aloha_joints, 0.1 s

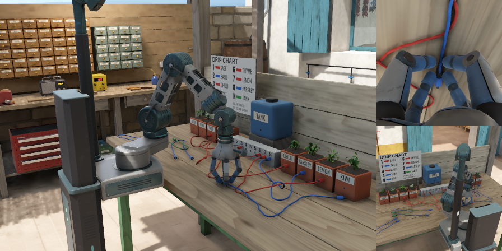R joints -30 88 21 120 0 38 153, 381 -200 867, 0 0 -100, -86 51 0, 23, tips 0 -21 158, 21 0 158, 0 21 158, -21 0 158. Torso joints 589. Base. Camera -435 -1427 1466, 45 86 -24, 88 -48 -3
[-0.525, 1.537, 0.372, 2.102, 0.001, 0.670, 2.666, 0.14, 0.000, -0.021, 0.158, 0.021, 0.000, 0.158, 0.000, 0.021, 0.158, -0.021, 0.000, 0.158, 0.589, 0.000, 0.000, 0.000]

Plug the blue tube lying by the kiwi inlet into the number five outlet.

[-0.526, 1.536, 0.282, 2.099, 0.001, 0.761, 2.668, 0.15, 0.000, -0.020, 0.158, 0.021, 0.000, 0.157, 0.000, 0.021, 0.158, -0.021, 0.000, 0.158, 0.589, 0.000, 0.000, 0.000]
